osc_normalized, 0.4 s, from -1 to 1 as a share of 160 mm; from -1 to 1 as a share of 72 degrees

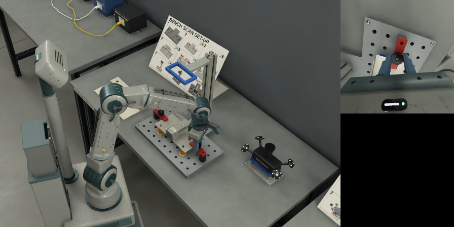R 490 -1 91, 0 0 -100, -71 -71 0, 28. Base. Camera 4 -1141 1504, 21 68 -70, 96 -28 2

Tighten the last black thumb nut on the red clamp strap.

[-0.005, -0.004, -0.002, 0.000, 0.000, -0.697, 1.00, 0.000, 0.000, 0.000]
